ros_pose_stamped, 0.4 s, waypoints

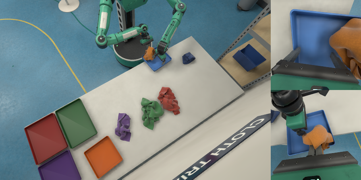R 559 -128 861, 60 0 -80, 0 -100 0, 2. L 667 -83 797, 1 0 -100, -100 0 -1, 108. Base. Camera 1210 -664 2015, -31 17 -94, 52 85 -1
right_pose: {position: {x: 0.5592, y: -0.1279, z: 0.8607}, orientation: {x: 0.948, y: 0.002, z: 0.318, w: 0.001}}
right_gripper: {position: 0.0020}
left_pose: {position: {x: 0.6674, y: -0.0831, z: 0.7973}, orientation: {x: -0.708, y: 0.706, z: -0.004, w: 0.006}}
left_gripper: {position: 0.1079}
base: {forward: 0.0000, left: 0.0000, turn_left: 0.000}

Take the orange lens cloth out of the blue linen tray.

right_pose: {position: {x: 0.5794, y: -0.1352, z: 0.8375}, orientation: {x: 0.910, y: 0.002, z: 0.415, w: -0.001}}
right_gripper: {position: 0.0003}
left_pose: {position: {x: 0.6676, y: -0.0829, z: 0.7972}, orientation: {x: -0.708, y: 0.706, z: -0.004, w: 0.006}}
base: {forward: -0.0001, left: 0.0000, turn_left: 0.000}
